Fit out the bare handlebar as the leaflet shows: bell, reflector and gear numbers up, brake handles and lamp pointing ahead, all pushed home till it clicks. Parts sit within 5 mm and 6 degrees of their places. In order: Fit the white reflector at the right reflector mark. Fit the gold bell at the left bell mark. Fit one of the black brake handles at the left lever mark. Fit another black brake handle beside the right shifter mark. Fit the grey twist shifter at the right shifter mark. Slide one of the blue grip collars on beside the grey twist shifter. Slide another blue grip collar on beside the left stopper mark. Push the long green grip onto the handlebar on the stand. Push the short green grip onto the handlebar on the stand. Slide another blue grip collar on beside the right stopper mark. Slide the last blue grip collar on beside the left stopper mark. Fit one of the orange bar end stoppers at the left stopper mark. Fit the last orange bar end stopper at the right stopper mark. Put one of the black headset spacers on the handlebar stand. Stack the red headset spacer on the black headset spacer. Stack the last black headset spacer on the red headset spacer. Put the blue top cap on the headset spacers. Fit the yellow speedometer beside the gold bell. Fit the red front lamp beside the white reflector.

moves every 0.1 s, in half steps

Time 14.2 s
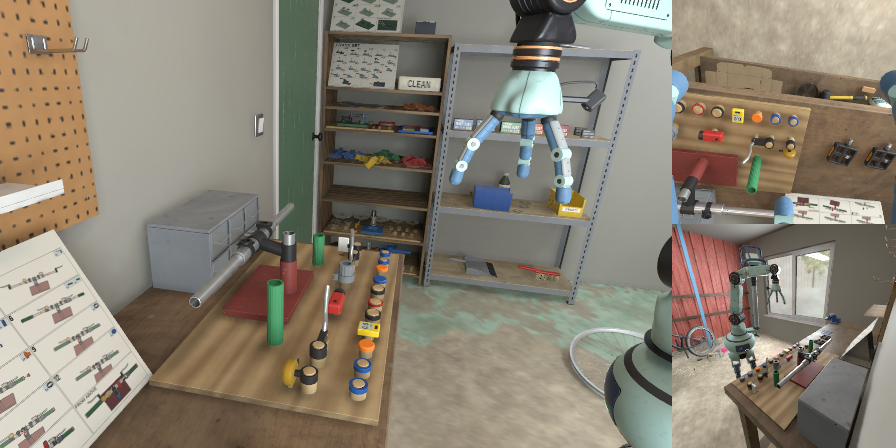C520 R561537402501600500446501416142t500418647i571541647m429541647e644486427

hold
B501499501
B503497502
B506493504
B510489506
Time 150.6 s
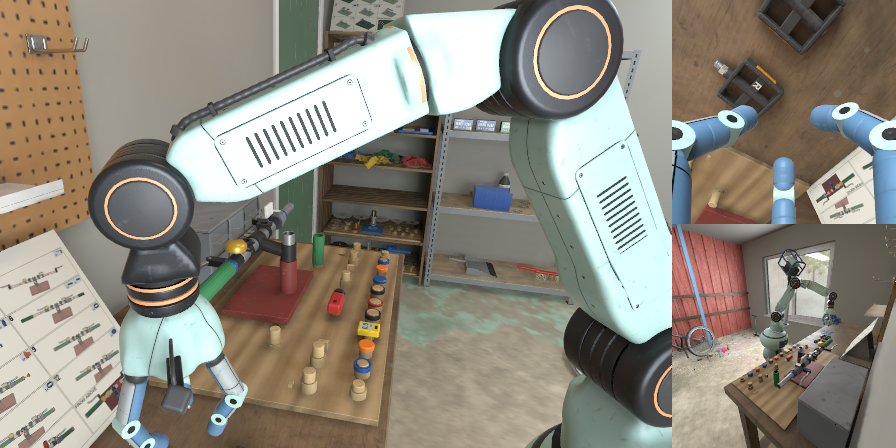C520 R461590337502600506401501516046t500470647i527515646m473515647e539497351

R506504484486510504500
hold
hold
R502500501
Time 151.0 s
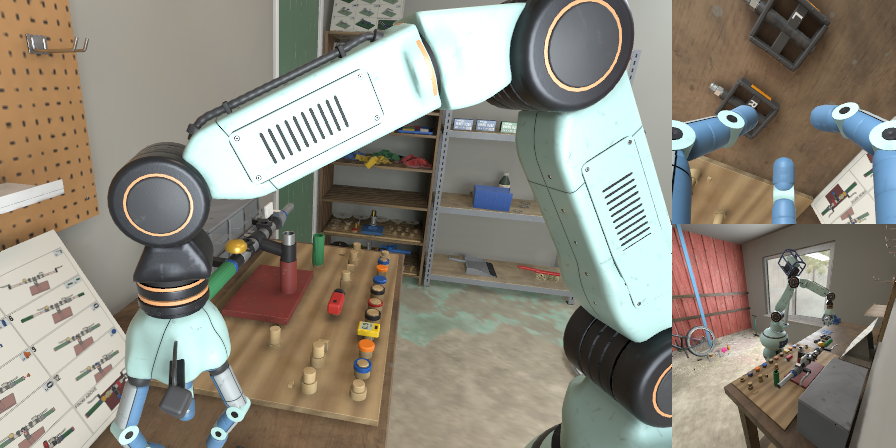C520 R462591335500600500402500520046t500470647i527515646m473515647e541496352

hold
hold
B500498500
B500495500
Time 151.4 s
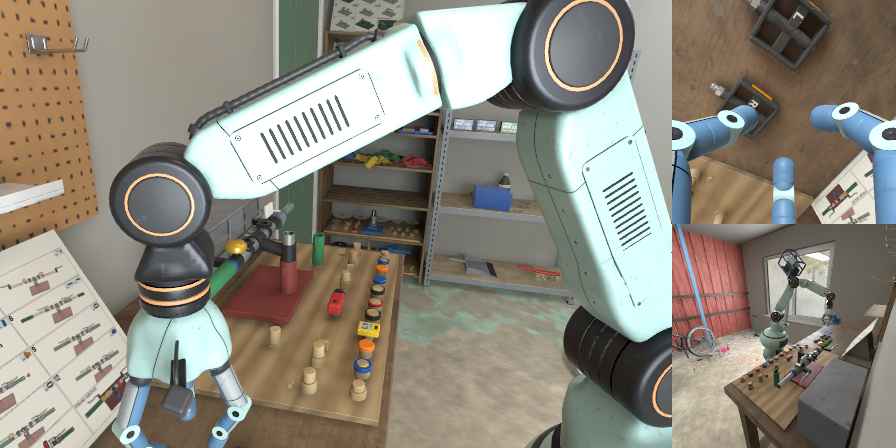C520 R462591335500600500402500520046t500470647i527515646m473515647e541496352

B500493500
B500492500
B500490500
B500488500
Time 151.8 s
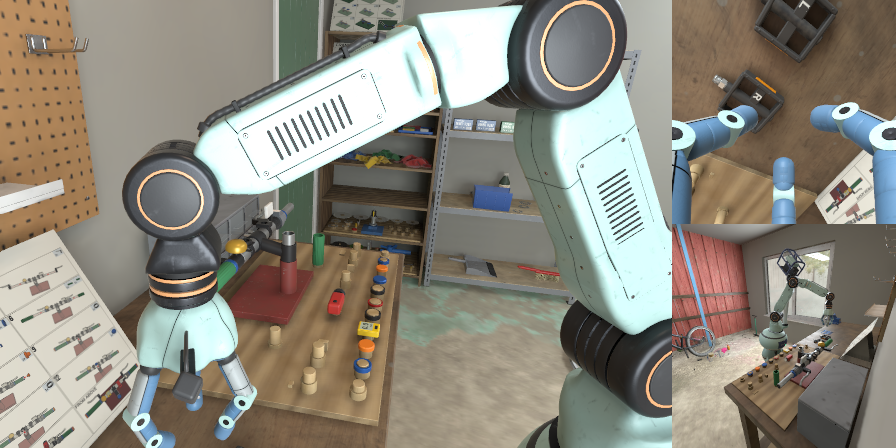C520 R463591339500600500402500520046t500470647i527515646m473515647e542496356

B500486500
B500485500
B500483500
B500482501
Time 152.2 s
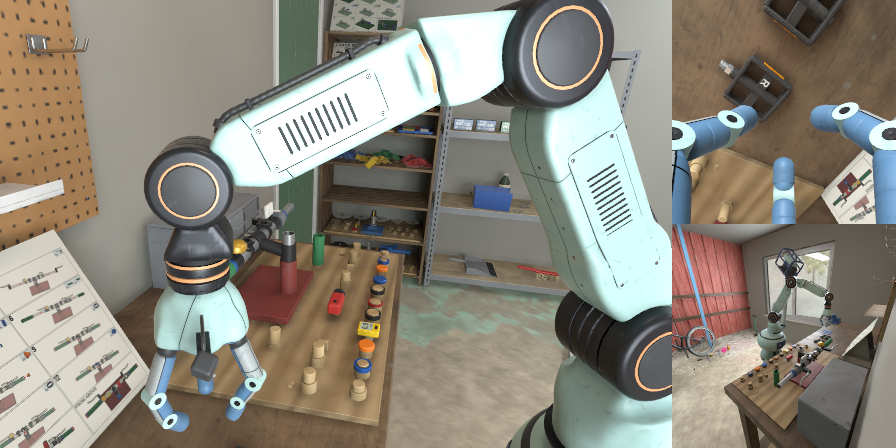C520 R464591346500600500402500520046t500470647i527515646m473515647e543496362

B500480501
B500478500
B500477500
B500476500
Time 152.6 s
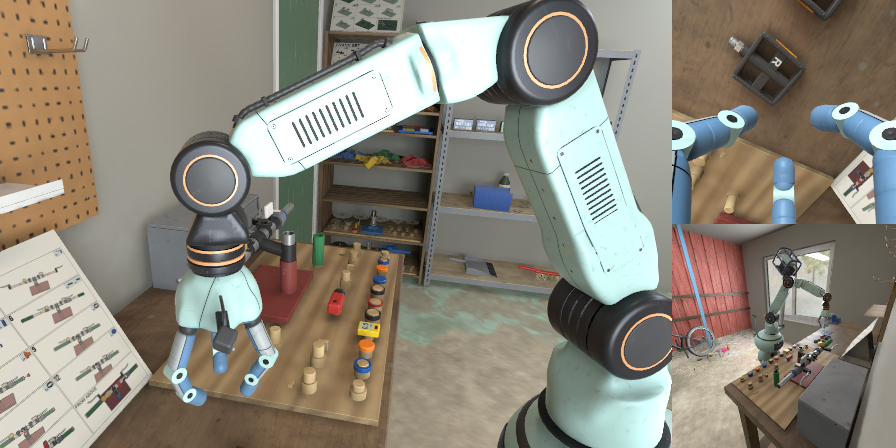C520 R466591356500600500402500520046t500470647i527515646m473515647e545496372

B501474500
R500500500 B501472500
B500471501
B500470501
